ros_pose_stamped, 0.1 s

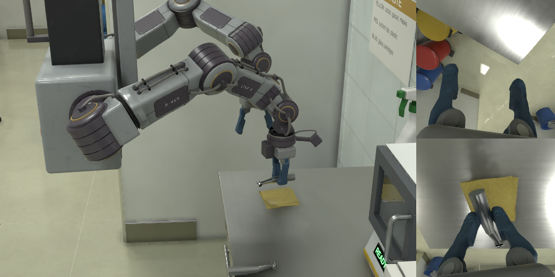R 455 -9 56, 0 0 -100, 20 -98 0, 17. L 422 147 124, 0 0 -100, -98 -19 0, 72. Base. Camera 121 -1342 773, 11 91 -41, 99 -12 -1
right_pose: {position: {x: 0.4553, y: -0.0093, z: 0.0562}, orientation: {x: 0.995, y: 0.098, z: -0.001, w: 0.001}}
right_gripper: {position: 0.0168}
left_pose: {position: {x: 0.4218, y: 0.1470, z: 0.1244}, orientation: {x: -0.770, y: 0.638, z: -0.001, w: 0.001}}
left_gripper: {position: 0.0720}
base: {forward: 0.0000, left: 0.0000, turn_left: 0.000}

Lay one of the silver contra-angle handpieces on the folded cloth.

right_pose: {position: {x: 0.4618, y: 0.0016, z: 0.0350}, orientation: {x: 0.998, y: 0.058, z: 0.001, w: 0.000}}
right_gripper: {position: 0.0082}
left_pose: {position: {x: 0.4220, y: 0.1473, z: 0.1245}, orientation: {x: -0.770, y: 0.638, z: -0.001, w: 0.001}}
base: {forward: 0.0000, left: 0.0002, turn_left: 0.000}
